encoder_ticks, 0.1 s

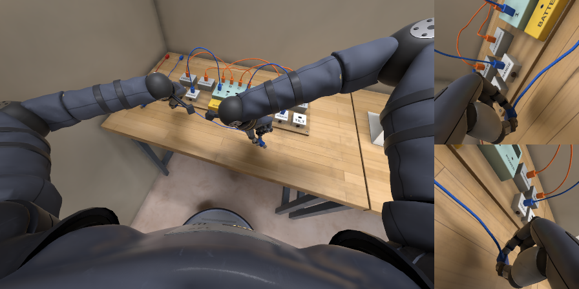R joints 102 14 -117 114 76 -102 115, 423 -121 834, -27 -39 -88, 89 -44 -8, 3, tips 15 34 124, 16 60 125, 7 45 63, -10 42 57, -22 42 51. L joints 72 48 -83 111 35 -75 37, 576 222 832, 15 40 -90, -93 38 2, 4, tips 15 -33 124, 16 -59 125, 6 -45 63, -10 -42 56, -22 -41 51. Torso joints 601. Base. Camera 118 5 1296, 51 4 -86, 8 -100 0
3211,2210,713,3348,2916,890,3355,3,15,34,124,16,60,125,7,45,63,-10,42,57,-22,42,51,2870,2600,1100,3310,2448,1195,2474,4,15,-33,124,16,-59,125,6,-45,63,-10,-42,56,-22,-41,51,601,0,0,2048

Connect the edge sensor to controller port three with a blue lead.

3231,2255,741,3365,2901,945,3354,0,17,49,119,18,46,120,7,45,63,-11,42,56,-21,41,51,2876,2629,1143,3277,2563,1243,2452,0,17,-49,119,18,-44,119,6,-45,63,-11,-43,56,-22,-41,51,602,0,0,2048
